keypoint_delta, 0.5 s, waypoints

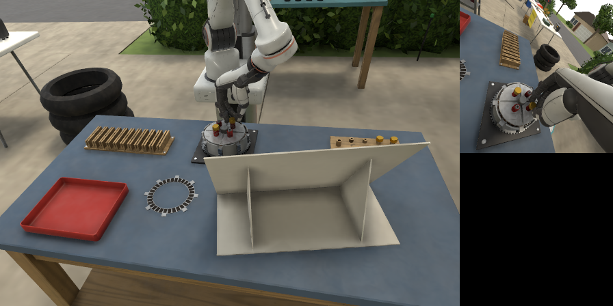R -26 534 822, -3 100 1, -74 -3 67, 2, tips 13 55 174, 35 82 178, 8 74 174, -14 61 79, -31 59 72. Base. Camera 636, -4 64 77, 100 7 0

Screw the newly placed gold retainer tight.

R500500500496499503502500497t524527488i495480491m500497499r500500500l501500500 B500500500
